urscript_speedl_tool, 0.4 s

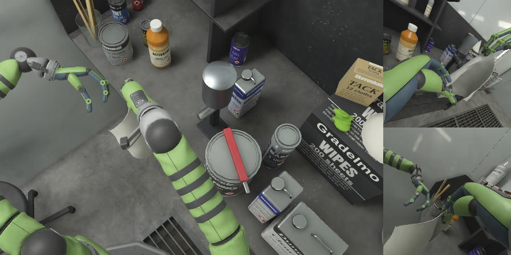R -156 846 439, -16 90 41, -45 -44 78, 0, tips 12 35 145, 24 45 145, 6 47 145. L -300 973 493, 53 44 -72, -81 0 -59, 41, tips 15 -13 146, 23 -69 144, 6 -68 144. Camera 1182, 0 92 39, 100 0 0

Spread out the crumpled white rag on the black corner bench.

speedl(in_tool([0.000, 0.000, 0.000, 0.00, 0.00, 0.00]), a=5) # right
rq_move(255) # right
set_thumb([0.000, 0.000, 0.000]) # right
set_index([0.000, 0.000, 0.000]) # right
set_middle([0.000, 0.000, 0.000]) # right
speedl(in_tool([0.000, 0.000, 0.000, 0.00, 0.00, 0.00]), a=5) # left
rq_move(167) # left
set_thumb([0.000, 0.000, 0.000]) # left
set_index([0.000, 0.000, 0.000]) # left
set_middle([0.000, 0.000, 0.000]) # left
